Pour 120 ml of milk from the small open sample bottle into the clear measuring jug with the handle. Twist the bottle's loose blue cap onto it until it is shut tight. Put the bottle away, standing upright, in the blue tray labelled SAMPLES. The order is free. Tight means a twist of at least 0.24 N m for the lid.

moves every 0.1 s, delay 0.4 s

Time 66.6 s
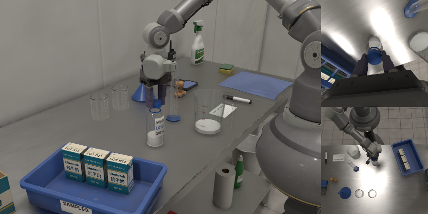C525 R497612497499600500579500561041e564504514

hold
hold
hold
R500502500
R500503500
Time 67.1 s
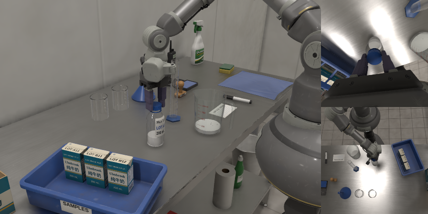C525 R497614498500600500579500562041e563505514

hold
R500504500
R500504500500503500500
R500504500500508500500
R500504500500517500500
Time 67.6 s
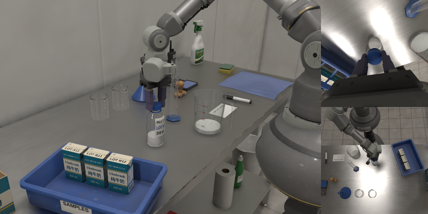C525 R497614498500600500579500562041e563505514

R500504500500526500500
R500504500500536500500
R500504500500543500500
R500504500500548500500
R500504500500550500500
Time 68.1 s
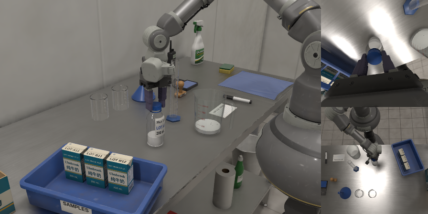C525 R497614498500600500584500554041e563505514

R500504500500552500500e492492487
R500504500500552500500
R500504500500553500500
R500504500500553500500
R500504500500553500500
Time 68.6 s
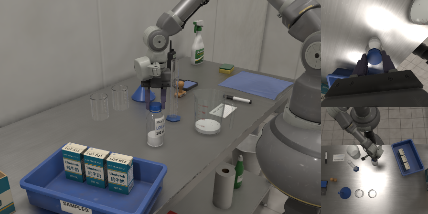C525 R497614498500600500600500505041e560501509

R500504500500552500500
R501504500500552500500
R501504500500553500500
R501504500500553500500
R500504500500553500500
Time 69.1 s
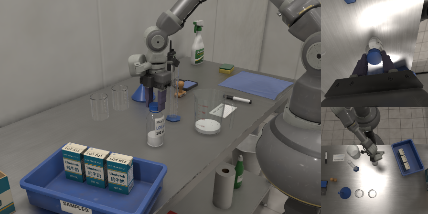C525 R496614498500600500575500434041e557497503

R500504500500552500500
R500505500500552500500e491497485
R500505500500552500500
R500504500500550500500
R500504500500546500500
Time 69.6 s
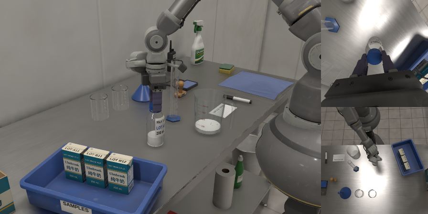C525 R496614498500600500515500401041e554494496

R500504500500540500500
R500505499500531500500
R500505499500522500500
R500505499500513500500
hold
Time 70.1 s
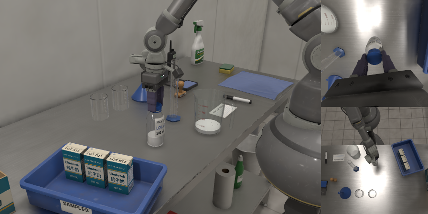C525 R496614498500600500456500410041e551492490

hold
hold
hold
R501505500500504500500
R501505500500508500500
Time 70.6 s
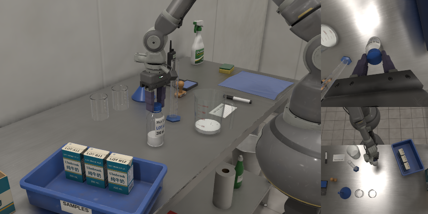C525 R496614498500600500431500427041e550491487

R501505500500515500500
R501505500500521500500
R501506500499528500500
R500506499500534500500
R500506499500539500500
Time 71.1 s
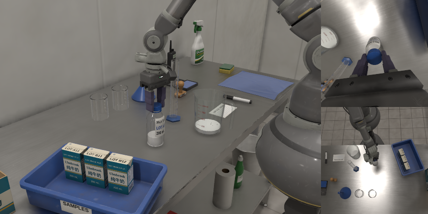C525 R496614498500600500428500431041e550491486

R500506499500542500500
R500506499500543500500
R500507500499543500500
R500507500499543500500e492503491
R500507500499543500500
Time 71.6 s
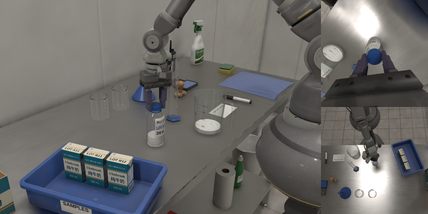C525 R497614498500600500407500464041e548490483

R500507499500543500500
R500507499500544500500
R500507499500544500500
R500507500500544500500
R500507500500542500500
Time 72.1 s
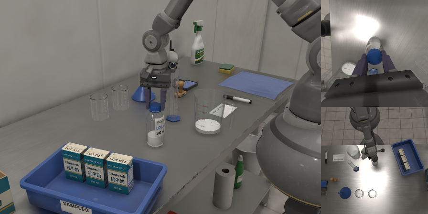C525 R497615498500600500402500521041e545490478

R500508500500541500500
R500508500500537500500
R500508500500533500500
R500508500500526500500
R500508500500519500500
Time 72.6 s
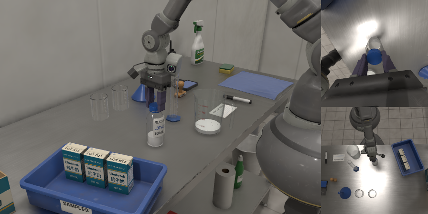C525 R497615498500600500429500571041e543490472

hold
hold
hold
hold
R500509500
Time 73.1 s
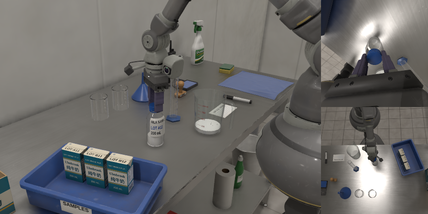C525 R497615498500600500460500592041e541491468

hold
R500510500500502500500
R500511500500504500500
R500512500500506500500
R500512500500509500500
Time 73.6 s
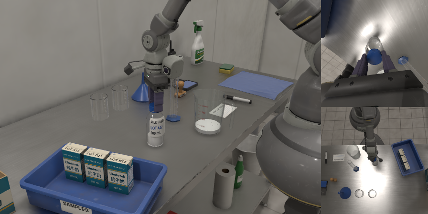C525 R497615498500600500462500593041e541491467

R500512500500512500500
R500512500500515500500e495506500
R500512500500517500500
R500512499500518500500
R500513499500518500500
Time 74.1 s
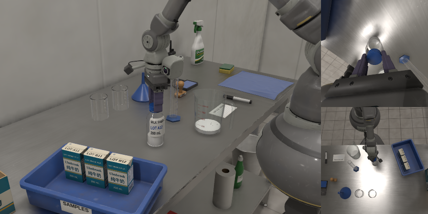C525 R497615498500600500468500595041e540491467

R500513499500518500500
R500512499500517500500
R500512499500517500500
R500512499500512500500
R500512499500508500500
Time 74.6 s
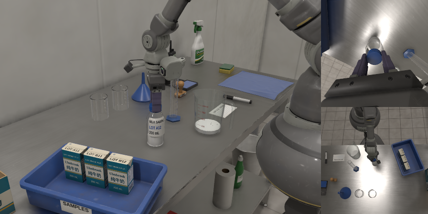C525 R497615498500600500488500599041e540491465

hold
hold
hold
R499513499
R499514499
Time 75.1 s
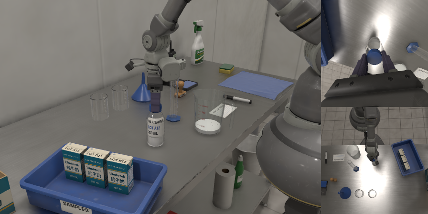C525 R497615498500600500505500600041e539492463

R499516499
R500517500500502500500
R500518500500503500500
R500519500500505500500
R500519500500508499500
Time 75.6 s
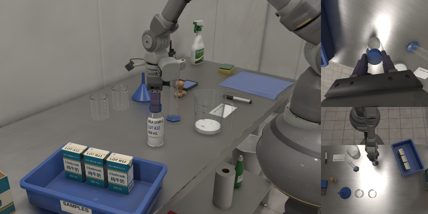C525 R497615498500600500506500600041e539492463

R500519500500510499500
R499519499499512499500
R500518499499513499500
R499519499500515499500
R500519499500515499500
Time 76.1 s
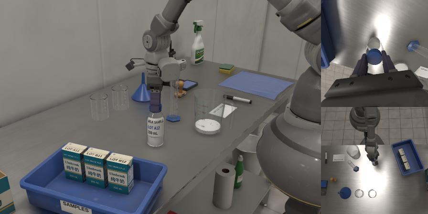C525 R497615498499600500510500599041e539492463

R500519500500516499500
R500519500499515499500
R500519500499516499500
R500519500499515499500
R501519499
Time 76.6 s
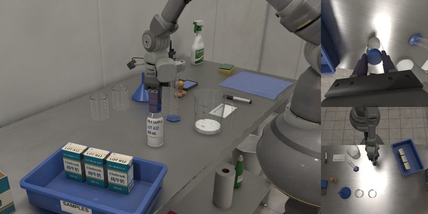C525 R496615498499600500525500597041e538492461

R501519499500507499500
hold
hold
hold
hold
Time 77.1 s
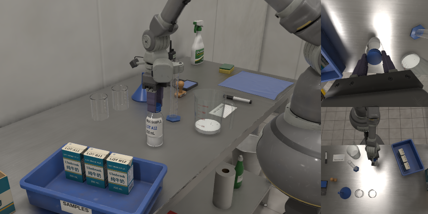C525 R496615498499600500543500590041e537493460

hold
hold
hold
hold
R501516500
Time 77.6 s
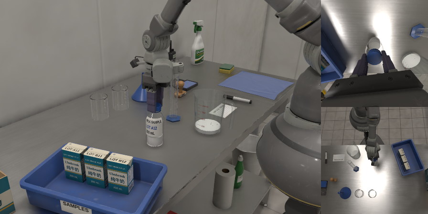C525 R496615498499600501544500590041e537493459

R501514500
R501510500499500499500
R501506500
R501502499
R501498499
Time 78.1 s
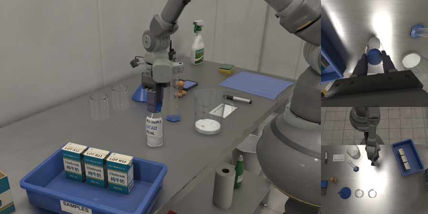C525 R496615498499600501544500590041e537493459

R501495499500499499500
R501492499
R500487499
R499483498500499500500
R499478497500499500500
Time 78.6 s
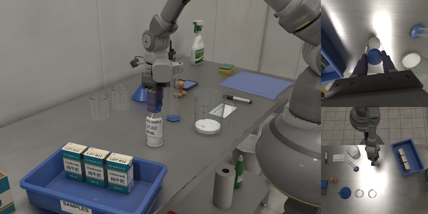C525 R496615498499600500544500590041e537493459

R499473496500498500500
R499469495500498500500
R498467493500497500500
R496466490500495500500
R494467486500492500500
